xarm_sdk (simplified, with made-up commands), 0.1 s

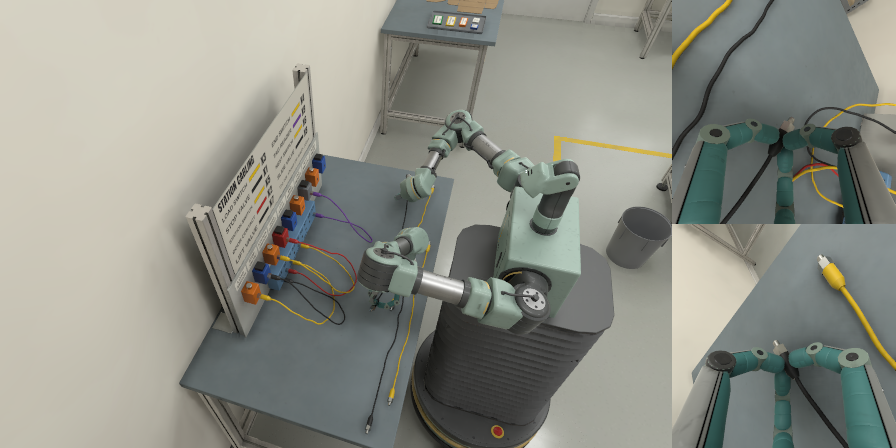R 441 -388 39, 24 -64 -73, -25 68 -69, 10, tips 0 -9 131, 14 6 133, -13 6 133. L 430 158 58, 32 59 -74, 30 68 67, 10, tips 0 8 130, 14 -6 133, -14 -6 132. Base. Camera 265 911 1299, 23 -62 -75, -95 -31 -3
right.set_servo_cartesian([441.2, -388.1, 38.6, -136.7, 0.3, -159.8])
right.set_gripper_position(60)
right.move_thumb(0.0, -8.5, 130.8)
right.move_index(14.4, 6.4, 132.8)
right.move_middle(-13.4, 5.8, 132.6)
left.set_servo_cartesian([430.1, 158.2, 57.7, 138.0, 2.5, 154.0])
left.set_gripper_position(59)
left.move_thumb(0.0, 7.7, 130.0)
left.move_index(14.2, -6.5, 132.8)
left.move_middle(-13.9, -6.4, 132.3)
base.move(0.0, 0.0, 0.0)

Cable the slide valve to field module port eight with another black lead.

right.set_servo_cartesian([462.4, -381.7, 82.3, -135.4, 1.1, -148.2])
right.set_gripper_position(0)
right.move_thumb(0.0, -7.5, 130.8)
right.move_index(2.5, 2.4, 124.8)
right.move_middle(-2.6, 2.3, 125.5)
left.set_servo_cartesian([446.6, 126.1, 112.7, 139.7, 9.3, 144.7])
left.set_gripper_position(0)
left.move_thumb(0.0, 5.2, 128.9)
left.move_index(3.3, -2.5, 124.8)
left.move_middle(-4.2, -3.2, 126.2)
base.move(-0.1, 0.0, 0.0)
